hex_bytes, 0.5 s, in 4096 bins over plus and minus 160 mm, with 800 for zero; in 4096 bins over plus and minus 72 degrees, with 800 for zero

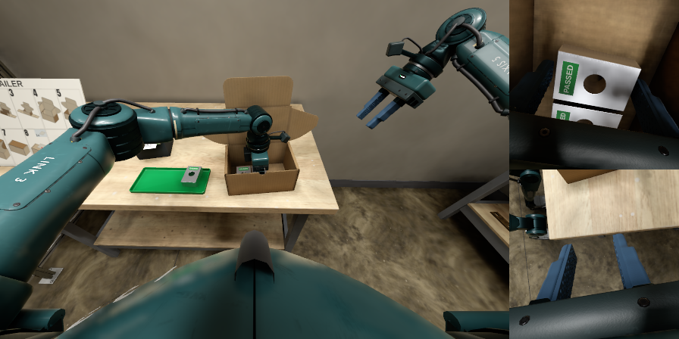R 306 243 416, -50 87 -6, -9 3 100, 40. L 17 443 394, 4 100 0, 9 0 -100, 82. Base. Head 0 47. Camera 468, 0 73 68, 100 0 0

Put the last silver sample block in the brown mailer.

800800800800800800A2281E80D66C8008008003AA800800800800800
